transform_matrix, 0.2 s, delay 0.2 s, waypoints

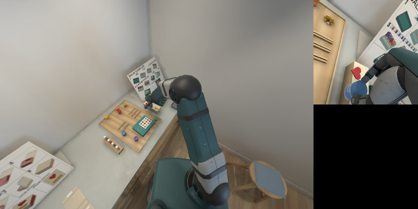R 564 332 112, 6 -8 -99, 76 64 0, 16, tips 15 25 124, 15 68 125, 7 45 65. Base. Head 9 51. Camera 15 185 815, 62 10 -78, 16 -99 0
matrix: -0.641 0.765 0.062 0.564 0.761 0.644 -0.080 0.332 -0.101 -0.004 -0.995 0.112; gripper: 0.016; thumb: 0.015 0.025 0.124; index: 0.015 0.068 0.125; middle: 0.007 0.045 0.065
base: 0.000 0.000 0.000
head: 0.159 0.890

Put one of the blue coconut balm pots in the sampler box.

matrix: -0.540 0.840 0.054 0.657 0.835 0.542 -0.088 0.291 -0.103 -0.003 -0.995 0.112; gripper: 0.001; thumb: 0.016 0.032 0.123; index: 0.016 0.061 0.124
base: 0.000 0.000 0.001
